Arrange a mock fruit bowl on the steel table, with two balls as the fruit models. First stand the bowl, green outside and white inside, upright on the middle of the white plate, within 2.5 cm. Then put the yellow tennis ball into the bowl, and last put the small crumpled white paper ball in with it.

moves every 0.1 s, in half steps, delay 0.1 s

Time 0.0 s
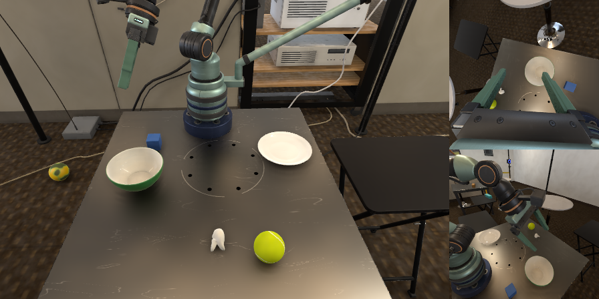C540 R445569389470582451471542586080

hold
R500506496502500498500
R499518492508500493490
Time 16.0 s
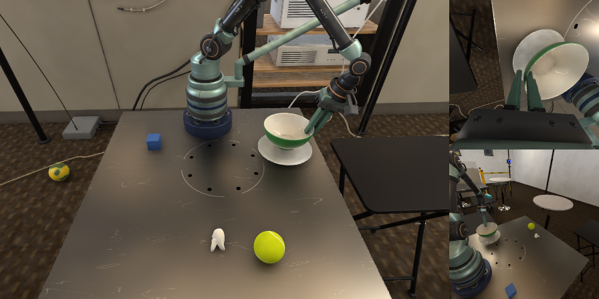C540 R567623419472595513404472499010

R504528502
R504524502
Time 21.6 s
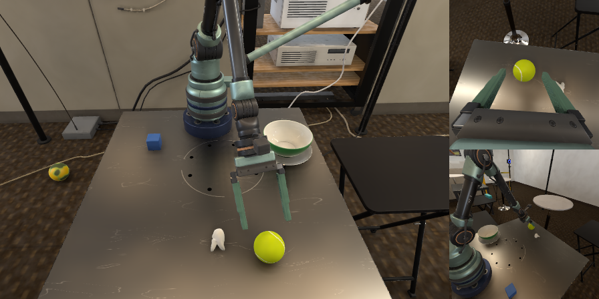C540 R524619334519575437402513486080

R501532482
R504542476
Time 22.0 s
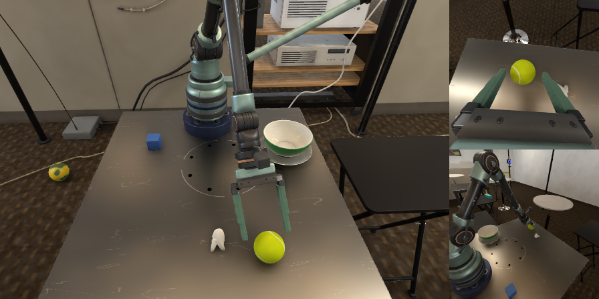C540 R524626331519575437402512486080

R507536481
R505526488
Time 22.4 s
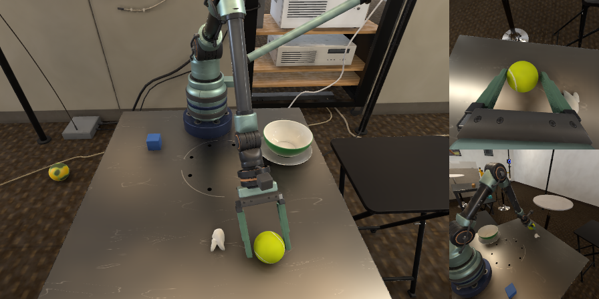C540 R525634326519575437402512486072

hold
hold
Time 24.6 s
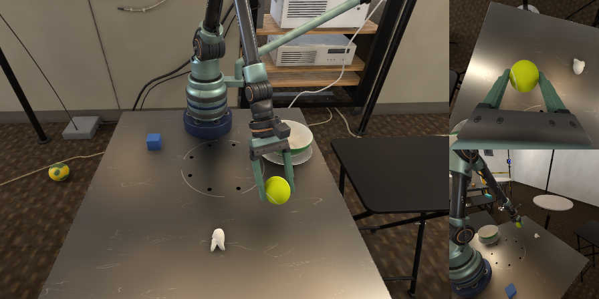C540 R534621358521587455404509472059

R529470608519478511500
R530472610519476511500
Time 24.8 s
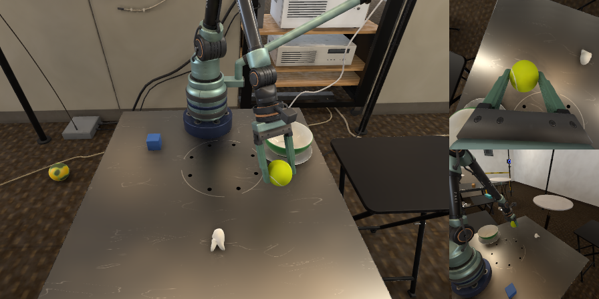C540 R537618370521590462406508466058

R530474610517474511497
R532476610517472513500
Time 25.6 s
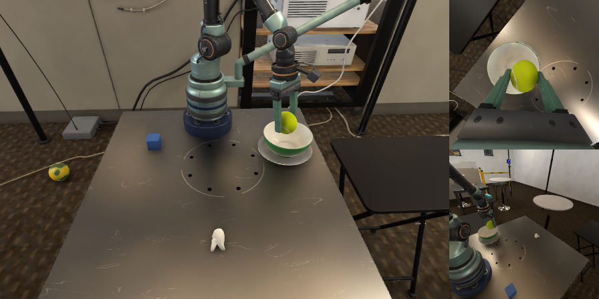C540 R547612413513599490428503431055

R508514524502492504500
R505504510500498500497
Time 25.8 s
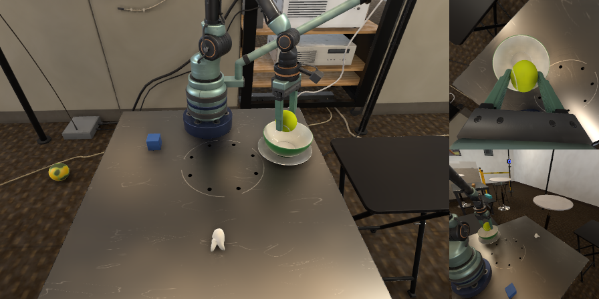C540 R548615418511599493432502427055

R502500504500500500500
hold
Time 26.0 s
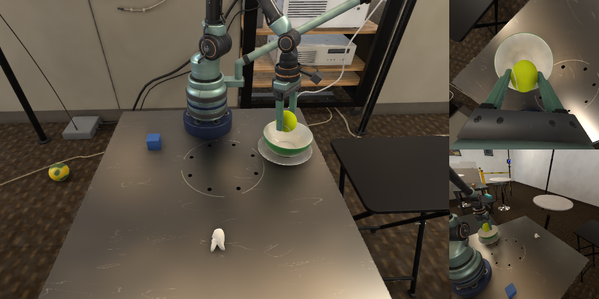C540 R548616419510599494432502426054

R502502500
R500512500
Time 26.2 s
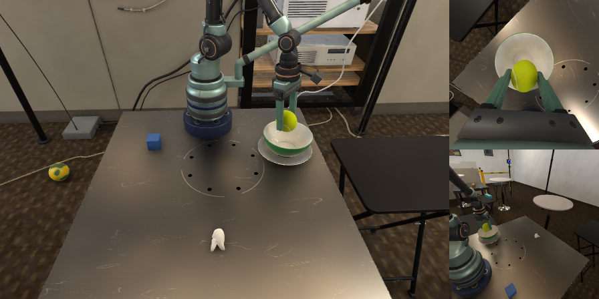C540 R548616420510599494432502426054

R500522502
R500534502
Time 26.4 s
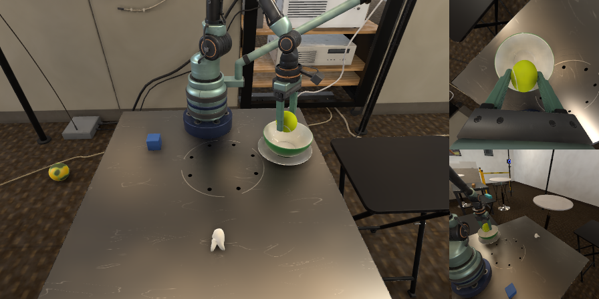C540 R548617419510599494433502426054

R502542502
R502546502500498500500
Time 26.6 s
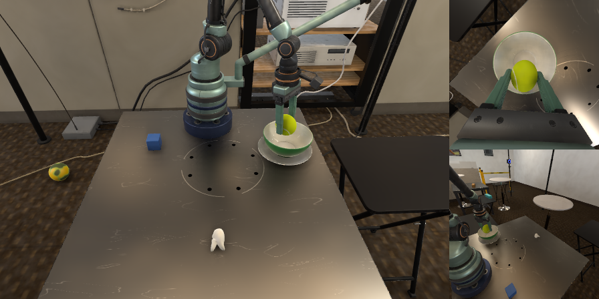C540 R548620420510599494432502426054

R500546502
R500538500
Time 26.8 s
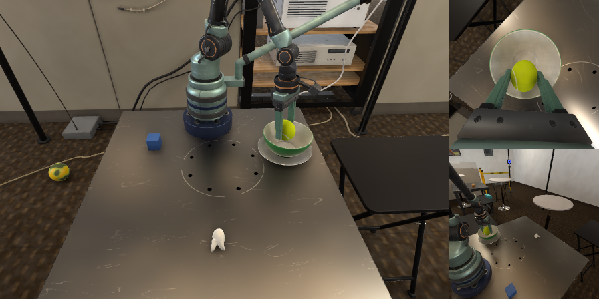C540 R549625420510599494433502426054

R500528500
R502514500
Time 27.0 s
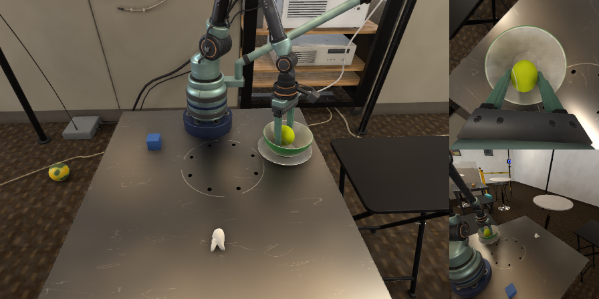C540 R549630420510599494433502426054

hold
hold
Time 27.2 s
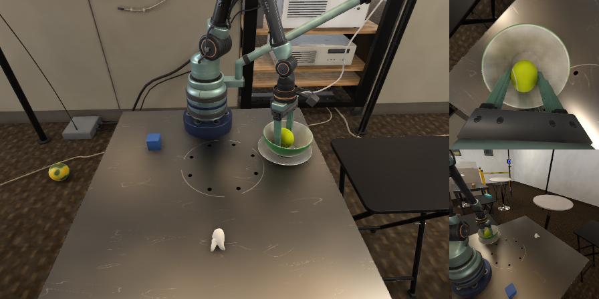C540 R549632420510599494433502426054

hold
R500500500500500500515
hold
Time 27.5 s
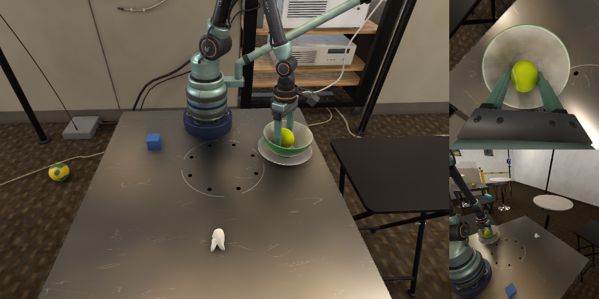C540 R549632420510599494433502426054

hold
hold
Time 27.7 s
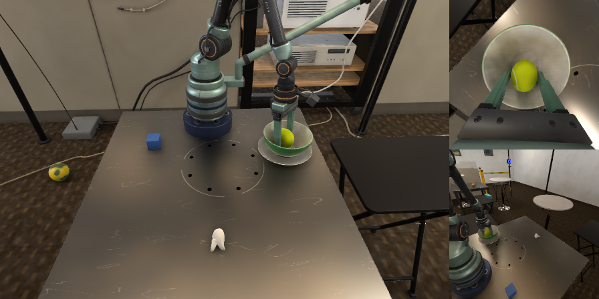C540 R549632420510599494433502426068

hold
hold
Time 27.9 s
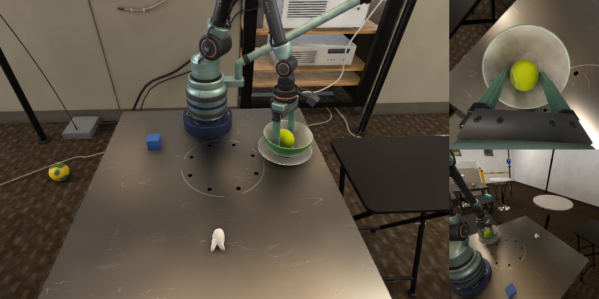C540 R549632420510599494433502426069

hold
R498484500
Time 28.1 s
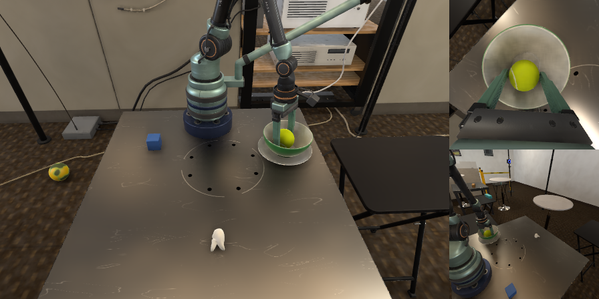C540 R549632420510599494433502426069

R496466500
R494440498500502498500
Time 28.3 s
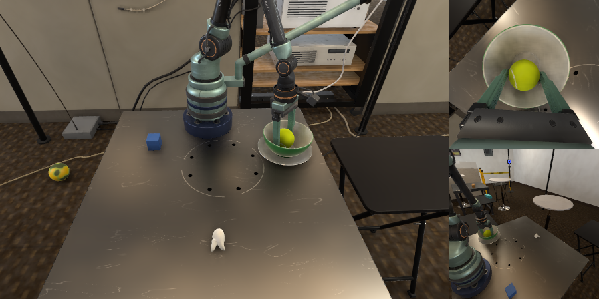C540 R549631420510599494433502426069

R489420491498506498500
R482412475498512496500
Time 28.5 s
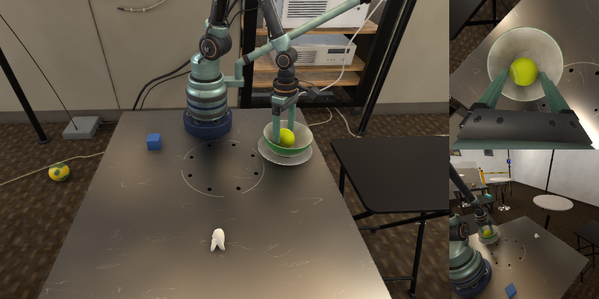C540 R548624420511599493433502426069

R475420460496518494500
R466446442493526492500
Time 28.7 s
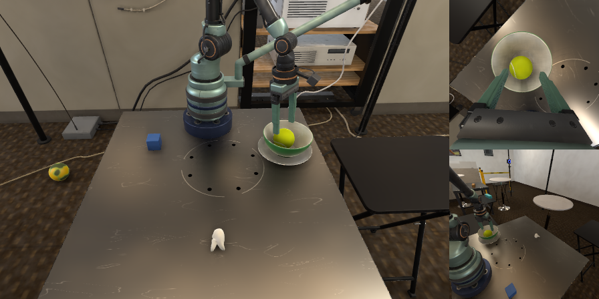C540 R546615418512599492430503429069

R459474431493532492493
R455496425491532491500
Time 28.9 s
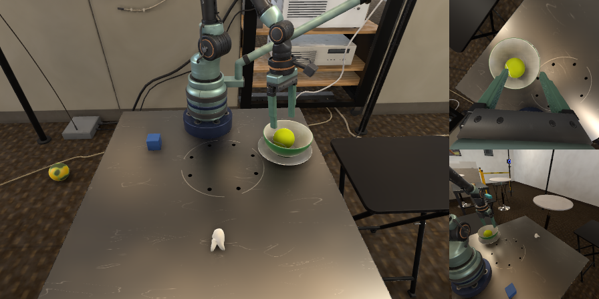C540 R543608412514598488424504436069

R452508419489532491500
R446516417489532493500
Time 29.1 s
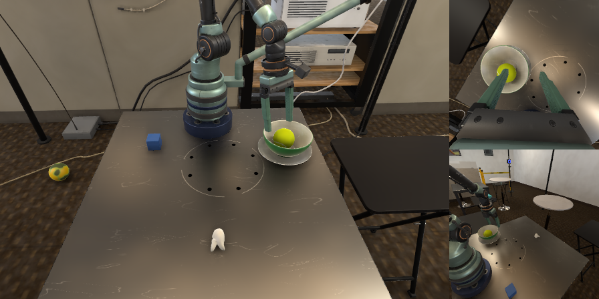C540 R539607404516597484416505445062

R444520414487532493500
R442522412485532491500
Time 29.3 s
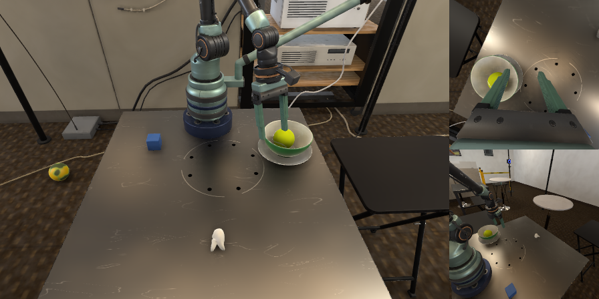C540 R534609396517596478411505456062

R440524410483532491500
R438524410483530493500
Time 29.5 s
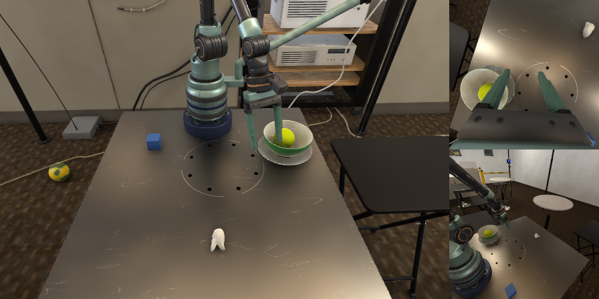C540 R528611387517594471406507466062

R436524408484528495494
R435526406484526495500
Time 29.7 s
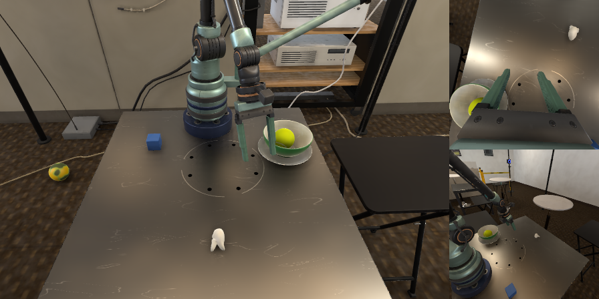C540 R523614377516592464403508477062

R435528406482526495500
R436528408482524495500
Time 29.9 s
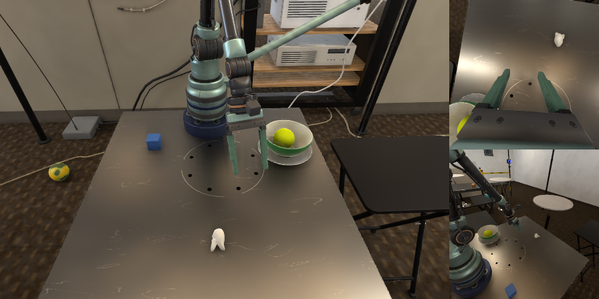C540 R516616368514590458401509486057

R436530410482520497500
R438530414482518499500
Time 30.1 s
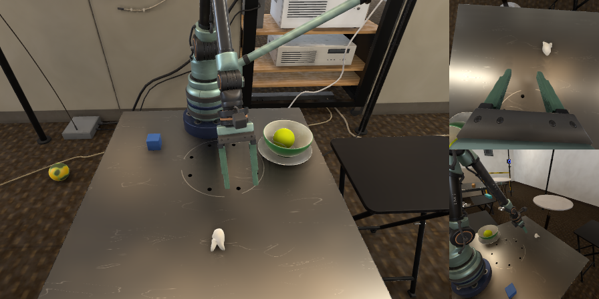C540 R510619358512586451401510494056

R443528422484516499500
R456522441488512499500
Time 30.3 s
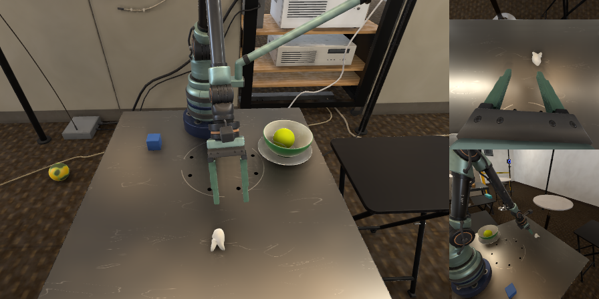C540 R504622348509583445401511500056

R469516460492508499500
R483508479
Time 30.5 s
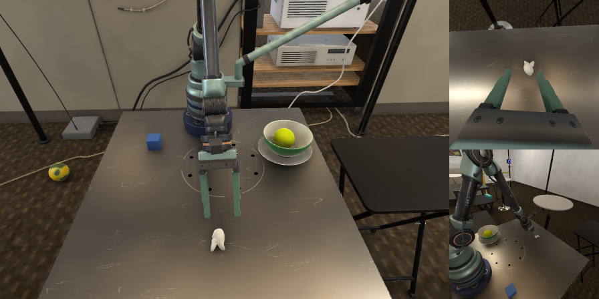C540 R500625342507581441401511504056

R492504495498502500500
R496502500
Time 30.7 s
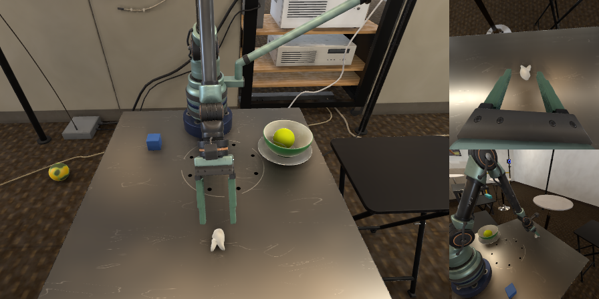C540 R498626339506580440401512506056

hold
R500502498
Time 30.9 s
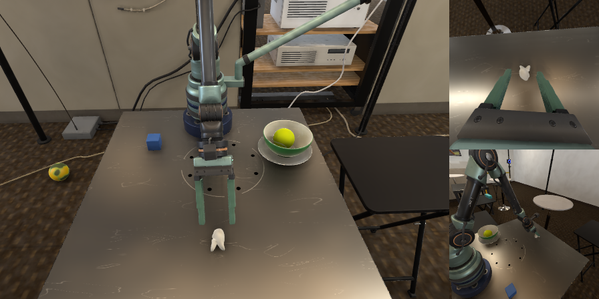C540 R498626339506579439401512506056

R498512496
R495526492
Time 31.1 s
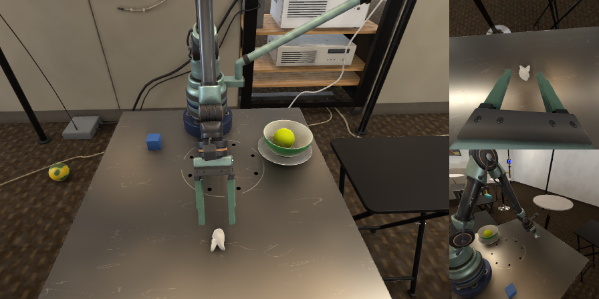C540 R497626339506579439401512506056

R497540488
R501546486
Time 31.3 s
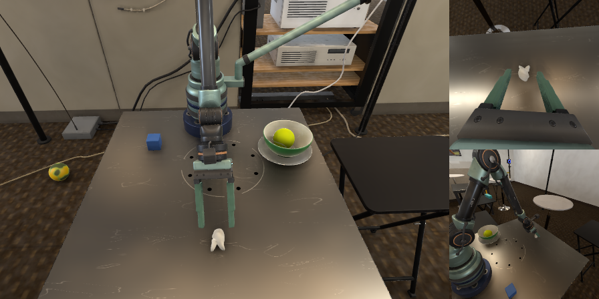C540 R497629338505579439401512506056

R503542486
R503532490
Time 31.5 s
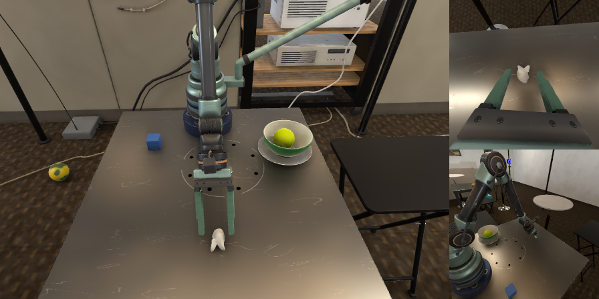C540 R497634337505579439401511506056

R502516494
R502504498
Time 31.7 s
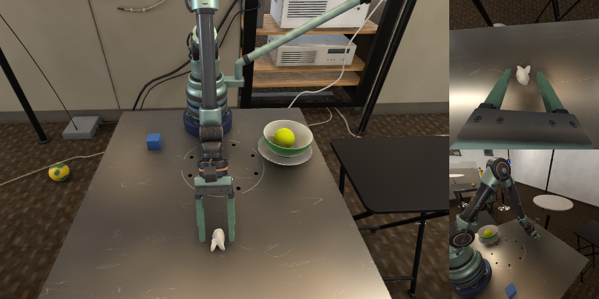C540 R497638335505579439401512506056

hold
hold
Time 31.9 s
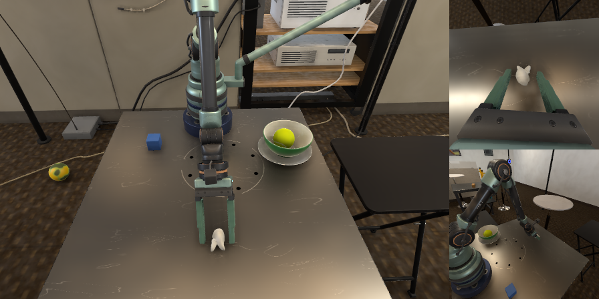C540 R497638335505579439401512506056

R504502500500500500477
R506502500500498500471
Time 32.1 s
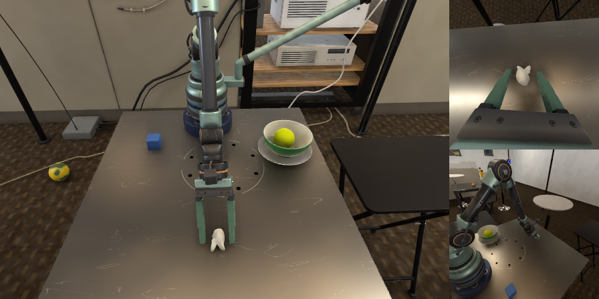C540 R498638335505579439401512506056

hold
R504502500500500500490
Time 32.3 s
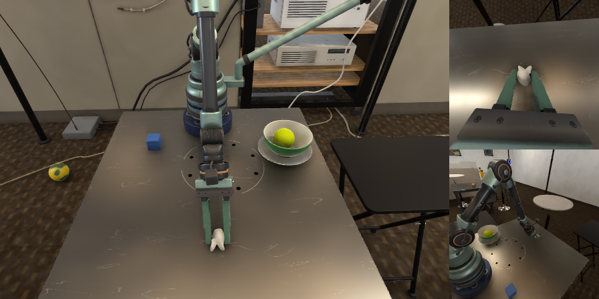C540 R498638335506579439401511506030

R502504502
hold
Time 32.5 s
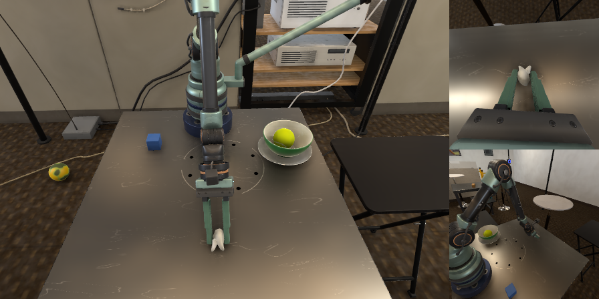C540 R498638335506579439401512506027

hold
hold
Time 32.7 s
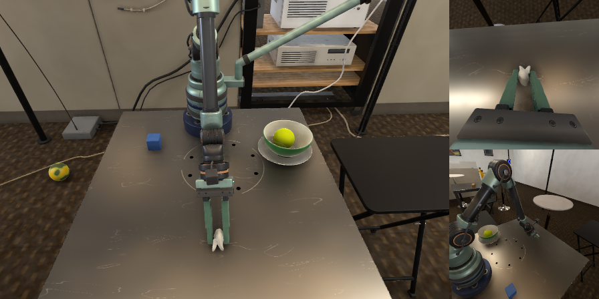C540 R498638335506579439401512506024

hold
R502490504
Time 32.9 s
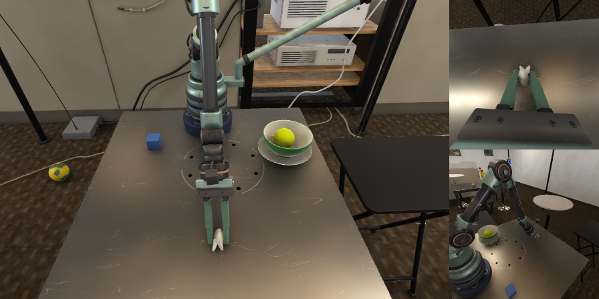C540 R498638335506579439401512506023

R507476510502498500500
R524462528506494502500
